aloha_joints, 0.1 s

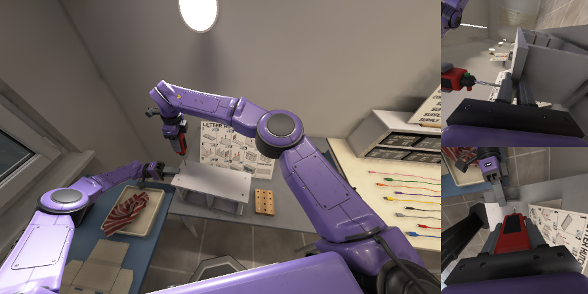R joints 105 -7 77 50 78 106 -52, 559 79 322, 1 2 -100, 96 -28 0, 46. L joints 76 27 50 47 61 -109 -7, 531 119 164, -24 -97 0, 0 0 -100, 16. Torso joints 845. Base. Head -10 48. Camera 125 -14 759, 66 -12 -74, -17 -98 0
[1.322, 0.479, 0.878, 0.820, 1.068, -1.903, -0.115, 0.17, 1.834, -0.120, 1.342, 0.877, 1.360, 1.848, -0.905, 0.49, 0.845, 0.000, 0.000, 0.000, -0.176, 0.839]

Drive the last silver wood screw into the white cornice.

[1.322, 0.479, 0.877, 0.822, 1.066, -1.904, -0.117, 0.00, 1.835, -0.123, 1.342, 0.873, 1.361, 1.849, -0.907, 0.38, 0.844, 0.000, 0.000, 0.000, -0.175, 0.839]
